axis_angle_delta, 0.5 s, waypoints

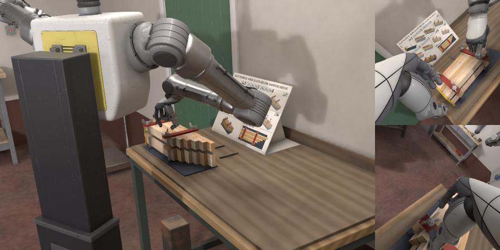R 472 90 168, 0 -1 -100, 18 98 -1, 31, tips 14 18 124, 16 84 125, 7 47 80, -11 43 72. L 522 340 314, -7 -7 -99, -66 75 0, 40, tips 14 -23 135, 24 -79 136, 6 -79 135, -11 -79 132. Base. Camera -868 -929 716, 79 54 -31, 54 -84 -8

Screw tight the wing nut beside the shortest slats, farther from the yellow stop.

right position: 0.0 0.0 -1.7; rotation: 0.93 -0.37 0.01 0.4; gripper: 1.4; thumb: 0.2 1.2 -0.2; index: 0.1 -1.3 -0.1; middle: 0.0 0.0 0.0; ring: 0.0 0.0 0.0
left position: 0.0 0.0 0.0; gripper: 4.0; thumb: 0.0 0.0 0.0; index: 0.0 0.0 0.0; middle: 0.0 0.1 0.0
base: 0.0 0.0 0.0
